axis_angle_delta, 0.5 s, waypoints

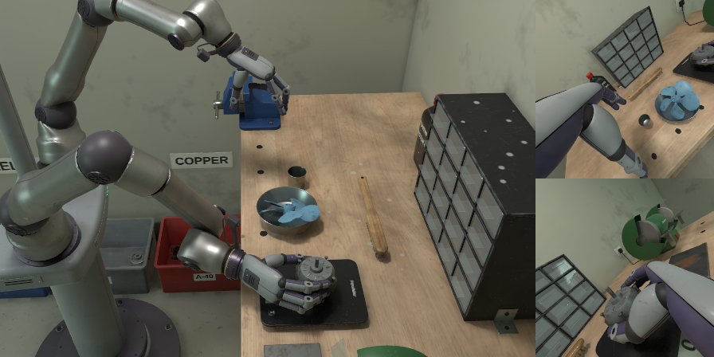R 638 -470 71, 97 13 -21, 16 -98 11, 71, tips 17 8 137, 26 94 138, 6 97 138, -15 92 134. L 578 -57 228, 4 -6 -100, -94 34 -6, 106, tips 16 12 136, 28 -115 137, 6 -116 138, -11 -30 88. Camera 445 -1149 896, 11 77 -63, 99 -15 0

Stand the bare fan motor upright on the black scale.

right position: -0.1 0.0 -0.2; rotation: -0.08 0.63 -0.77 0.1; gripper: 5.6; thumb: 0.5 4.1 -0.8; index: 0.0 -2.2 -0.2; middle: 0.0 -1.4 -0.2; ring: -0.2 -0.5 -0.1
left position: -1.0 1.8 0.5; rotation: 0.99 -0.15 0.00 2.0; thumb: 0.0 0.0 0.0; index: 0.0 0.0 0.1; middle: 0.0 0.0 0.0; ring: 0.0 0.0 0.0
